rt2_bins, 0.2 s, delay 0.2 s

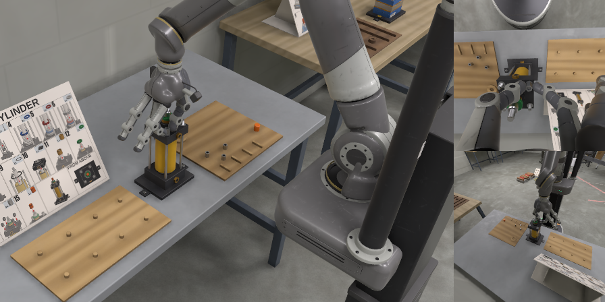R 557 64 220, 0 -1 -100, 8 100 -1, 11, tips 0 -18 177, 30 124 157, 0 16 178, -30 124 157. Base. Camera -253 967 1101, 44 -65 -62, -78 -62 10

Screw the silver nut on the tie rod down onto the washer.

0 128 129 128 130 128 45 255 128 137 124 128 123 132 128 115 122 128 123 132 128 128 128
